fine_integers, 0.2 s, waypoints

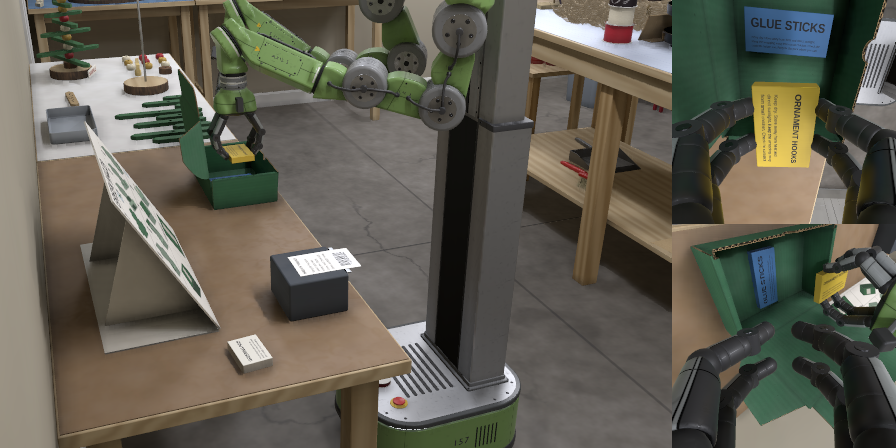R 490 -220 1030, 32 63 -71, 2 74 67, 14, tips 19 -15 147, 18 15 147, -18 15 147, -18 -15 147. L 513 -31 959, 0 1 -100, -100 -3 0, 47, tips 19 32 146, 18 -31 146, -18 -31 146, -18 32 146. Base. Camera 906 1647 1574, -32 -85 -42, -94 35 1
49029,-21958,102976,1969,26469,10132,1372,1876,-1522,14684,1842,1450,14666,-1842,1508,14679,-1842,-1494,14655,51315,-3076,95923,-22527,21826,137,4689,1883,3189,14558,1842,-3100,14553,-1842,-3111,14550,-1842,3175,14568,0,0,0

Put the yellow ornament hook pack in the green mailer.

49091,-21846,102996,1959,26481,10119,1381,1878,-1500,14676,1842,1460,14647,-1842,1454,14700,-1842,-1500,14724,51245,-4425,89747,-22195,22268,7,3196,1872,242,13479,1842,1165,12662,-1842,1246,12566,-1842,-1200,12604,-27,-30,-2
